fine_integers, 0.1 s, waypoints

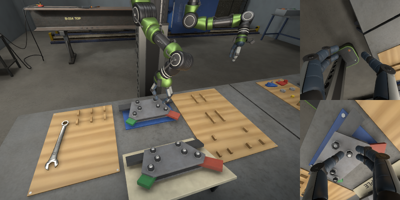R 558 -152 79, 1 0 -100, 72 70 0, 28, tips 0 -23 146, 12 22 147, -12 22 146. L 349 453 164, -1 0 -100, 83 -56 0, 55, tips 0 37 146, 12 -35 146, -12 -36 146. Base. Camera 1085 -387 537, -73 25 -63, 29 96 4
55838,-15225,7933,12162,28875,14,2820,0,-2331,14579,1151,2205,14672,-1152,2192,14645,34907,45250,16390,-27774,-14646,100,5504,0,3657,14565,1151,-3497,14619,-1152,-3618,14643,0,0,0

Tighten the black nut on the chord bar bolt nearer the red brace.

54995,-15484,7966,5761,30817,-165,2811,0,-2323,14583,1152,2261,14649,-1151,2173,14670,34921,45215,16367,-27769,-14643,93,5548,0,3652,14570,1151,-3527,14623,-1151,-3626,14638,16,18,8
